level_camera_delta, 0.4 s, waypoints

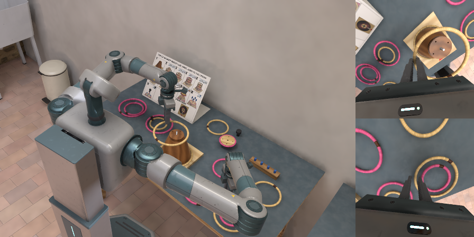R 289 1365 977, 0 100 0, 20 0 -98, 21. L -10 1218 1338, -1 100 0, 27 0 -96, 11. Base. Camera 1410, 3 67 74, 100 -4 0

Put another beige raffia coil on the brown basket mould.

R500500500 L509592502501481499489
